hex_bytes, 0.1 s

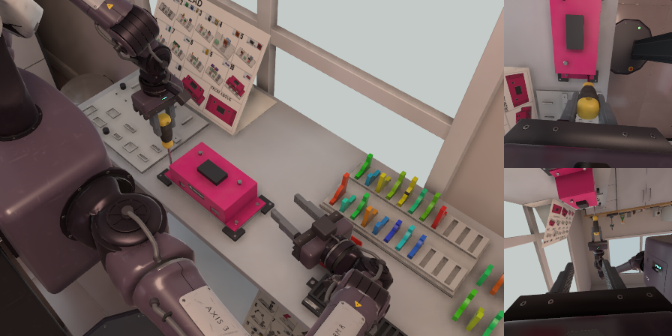R 69 801 553, -62 6 78, -78 -4 -62, 50. L -210 849 823, 0 100 0, -72 0 -70, 31. Base. Camera 1038, 0 77 63, 100 0 0

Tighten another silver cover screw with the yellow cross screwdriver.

8008008008008008008B08058017FA800803A7DFFC800800800
